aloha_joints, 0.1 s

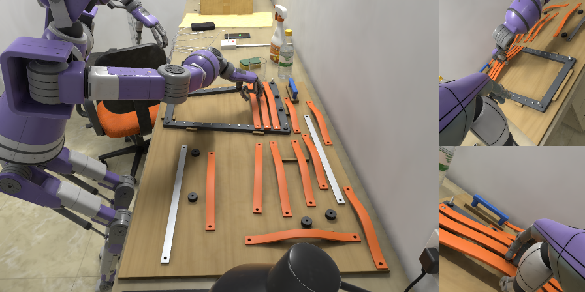R joints 109 -5 -92 60 27 -74 86, 673 104 836, 25 -5 -97, 96 -14 26, 27, tips 15 27 124, 24 69 125, 6 69 125, -10 36 62. L joints 100 125 -62 135 122 -54 -28, 304 357 985, 0 0 -100, -82 57 0, 96, tips 15 12 123, 21 -106 124, 4 -106 125, -13 -107 122. Torso joints 347. Base. Camera 390 -1019 1479, 10 79 -61, 99 -15 -3
[1.738, 2.189, -1.080, 2.352, 2.133, -0.936, -0.493, 1.00, 0.015, 0.012, 0.123, 0.021, -0.106, 0.124, 0.004, -0.106, 0.125, -0.013, -0.107, 0.122, 1.903, -0.090, -1.611, 1.048, 0.469, -1.289, 1.504, 0.28, 0.015, 0.027, 0.124, 0.024, 0.069, 0.125, 0.006, 0.069, 0.125, -0.010, 0.036, 0.062, 0.347, 0.000, 0.000, 0.000]

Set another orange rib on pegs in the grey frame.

[1.738, 2.189, -1.080, 2.353, 2.132, -0.936, -0.491, 1.00, 0.015, 0.012, 0.123, 0.021, -0.106, 0.124, 0.004, -0.106, 0.125, -0.013, -0.107, 0.122, 1.952, -0.003, -1.567, 1.171, 0.516, -1.347, 1.464, 0.35, 0.015, 0.023, 0.124, 0.024, 0.071, 0.125, 0.006, 0.071, 0.125, -0.010, 0.039, 0.065, 0.348, 0.000, 0.000, 0.000]
